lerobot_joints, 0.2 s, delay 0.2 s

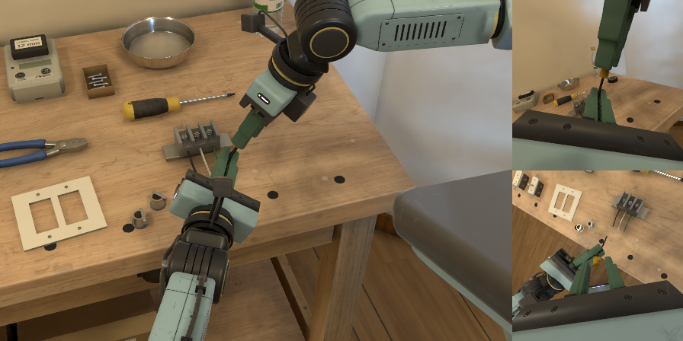R joints -28 121 37 105 111 -62 38, 481 -343 186, 41 14 -90, -5 -98 -17, 28. L joints 85 -15 -105 55 88 14 160, 509 -336 129, 31 -95 1, -85 -28 -44, 3. Torso joints 210. Camera 166 287 813, 30 -64 -71, -89 -45 2
{"right_j1.pos": -28.5, "right_j2.pos": 121.2, "right_j3.pos": 36.5, "right_j4.pos": 105.3, "right_j5.pos": 110.9, "right_j6.pos": -61.6, "right_j7.pos": 38.4, "right_grip.pos": 25, "left_j1.pos": 85.5, "left_j2.pos": -15.4, "left_j3.pos": -104.9, "left_j4.pos": 55.2, "left_j5.pos": 88.2, "left_j6.pos": 14.2, "left_j7.pos": 159.7, "left_grip.pos": 3, "t1.pos": 209.9}

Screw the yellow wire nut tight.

{"right_j1.pos": -31.4, "right_j2.pos": 119.5, "right_j3.pos": 40.9, "right_j4.pos": 105.4, "right_j5.pos": 108.6, "right_j6.pos": -63.8, "right_j7.pos": -9.7, "right_grip.pos": 19, "left_j1.pos": 85.5, "left_j2.pos": -15.4, "left_j3.pos": -104.9, "left_j4.pos": 55.1, "left_j5.pos": 88.1, "left_j6.pos": 14.2, "left_j7.pos": 159.7, "left_grip.pos": 0, "t1.pos": 209.9}
